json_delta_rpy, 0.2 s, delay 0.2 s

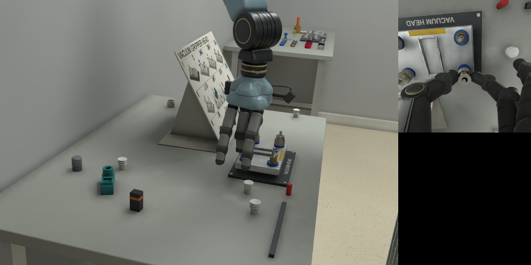R 347 157 74, 0 -1 -100, -1 100 -1, 19, tips 0 -22 175, 30 95 176, 0 20 177, -30 98 176. Base. Camera 49 1141 488, 37 -86 -35, -91 -41 5

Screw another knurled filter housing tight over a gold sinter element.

{"arm": {"grip": 0.03}}
